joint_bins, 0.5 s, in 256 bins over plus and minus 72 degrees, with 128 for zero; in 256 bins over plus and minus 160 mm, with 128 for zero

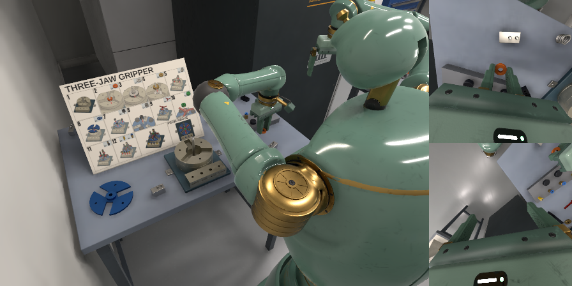R joints 140 68 -104 119 -112 129 -139, 397 -319 243, 0 0 -100, 58 81 0, 110. L joints 108 -6 -103 80 127 -94 112, 453 -96 57, 0 0 -100, 0 100 0, 24. Torso joints 262. Base. Camera -73 511 685, 60 -44 -67, -59 -81 0

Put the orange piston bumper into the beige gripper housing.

128 128 128 128 128 128 128 255 133 135 130 135 132 126 128 0 128 128 128 128
